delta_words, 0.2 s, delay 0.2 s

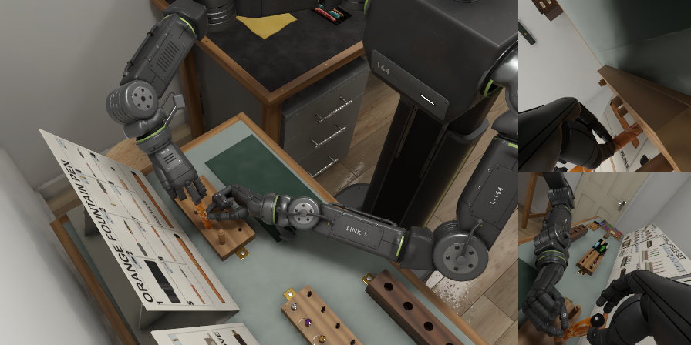R -125 745 489, 13 99 1, 58 -7 -81, 26, tips 13 20 104, 20 59 105, 6 59 105, -8 34 56, -18 32 50. L -99 848 495, -90 15 -40, 41 0 -91, 0, tips 13 -36 103, 14 -48 105, 5 -37 58, -8 -34 52, -18 -34 47. Base. Camera 917, 0 81 58, 100 0 0

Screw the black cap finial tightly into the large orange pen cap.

R left 4 down 2 away 1 tipnear 1 tipright 1t500500500m500500500r500500500l500500500 L left 3 down 1 near 3 tipaway 0t501497499i501507498m500500499l500500500 B500500500
